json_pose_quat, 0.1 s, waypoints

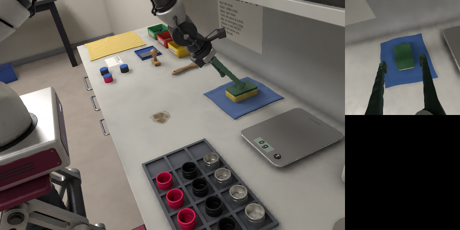R 709 88 79, 59 -1 -81, 0 -100 1, 96. Camera 264 -644 541, 23 79 -56, 91 -38 -16
{"arm": {"position": [0.709, 0.088, 0.079], "rotation": [0.004, 0.952, 0.000, 0.308], "gripper": 0.096}}

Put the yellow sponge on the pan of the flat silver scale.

{"arm": {"position": [0.726, 0.082, 0.039], "rotation": [0.003, 0.953, 0.005, 0.304]}}
